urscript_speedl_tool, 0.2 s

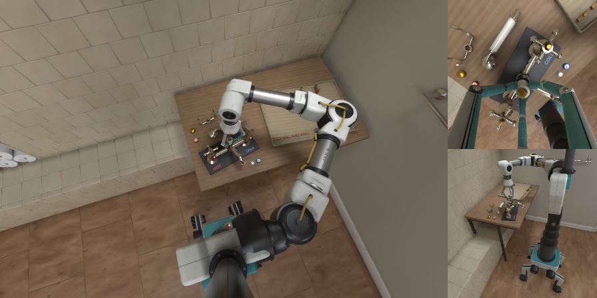R 23 903 391, 0 100 0, 49 0 -87, 23, tips 0 -17 199, 16 10 199, -15 9 199. Base. Camera 1815, 0 93 36, 100 0 0

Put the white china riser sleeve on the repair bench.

speedl(in_tool([0.003, 0.003, -0.100, 0.00, 0.00, 0.00]), a=5)
rq_move(243)
set_thumb([0.000, 0.000, 0.000])
set_index([0.000, 0.000, 0.000])
set_middle([0.000, 0.000, 0.000])
set_base([0.000, 0.000, 0.00])
